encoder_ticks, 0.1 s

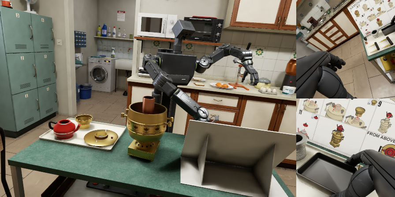R joints 77 1 -119 57 39 -40 128, 650 60 23, 17 43 -88, 93 -37 0, 63, tips 13 4 105, 20 80 106, 5 80 105, -9 34 53, -18 33 48. L joints 47 127 -42 129 107 -47 15, 349 424 337, 0 0 -100, -100 0 0, 81, tips 13 10 103, 18 -89 104, 3 -90 105, -11 -90 102, -24 -88 86. Torso joints 705. Base. Camera 1401 -517 532, -93 23 -29, 21 97 8
2927,2057,694,2694,2492,1598,3508,63,13,4,105,20,80,106,5,80,105,-9,34,53,-18,33,48,2584,3496,1574,3521,3264,1511,2224,81,13,10,103,18,-89,104,3,-90,105,-11,-90,102,-24,-88,86,705,0,0,2048

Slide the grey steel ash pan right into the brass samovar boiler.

2931,2059,695,2701,2493,1594,3508,48,15,35,100,19,67,107,5,64,103,-9,34,51,-18,33,47,2584,3496,1574,3521,3264,1511,2224,81,13,10,103,18,-89,104,3,-90,105,-11,-90,102,-24,-88,86,705,0,0,2048
